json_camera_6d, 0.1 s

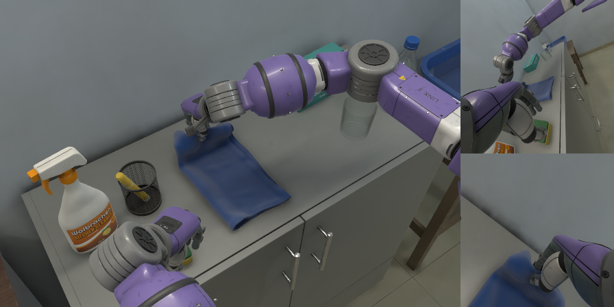R -76 -49 1120, 2 58 81, -56 -66 49, 2, tips 14 32 124, 21 49 125, 4 50 126, -12 47 121. L -77 171 812, -1 58 82, -40 75 -53, 31, tips 15 -24 124, 24 -70 125, 6 -70 125, -10 -40 66. Camera 889, -2 -65 -76
{"right": {"position": [-0.076, -0.049, 1.120], "rotation": [-0.828, 0.466, -0.311, -0.560, -0.665, 0.494], "gripper": 0.002, "thumb": [0.014, 0.032, 0.124], "index": [0.021, 0.049, 0.125], "middle": [0.004, 0.050, 0.126], "ring": [-0.012, 0.047, 0.121]}, "left": {"position": [-0.077, 0.171, 0.812], "rotation": [0.915, 0.334, -0.228, -0.404, 0.745, -0.531], "gripper": 0.031, "thumb": [0.015, -0.024, 0.124], "index": [0.024, -0.070, 0.125], "middle": [0.006, -0.070, 0.125], "ring": [-0.010, -0.040, 0.066]}}

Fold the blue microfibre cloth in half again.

{"right": {"position": [-0.053, -0.045, 1.076], "rotation": [-0.829, 0.463, -0.312, -0.559, -0.695, 0.453], "gripper": 0.000, "thumb": [0.021, 0.075, 0.102], "index": [0.017, 0.023, 0.111], "middle": [0.006, 0.034, 0.118], "ring": [-0.012, 0.047, 0.121]}, "left": {"position": [-0.078, 0.171, 0.812], "rotation": [0.915, 0.334, -0.228, -0.404, 0.745, -0.531], "gripper": 0.032, "thumb": [0.015, -0.023, 0.124], "index": [0.024, -0.070, 0.125], "middle": [0.006, -0.070, 0.125], "ring": [-0.010, -0.040, 0.065]}}
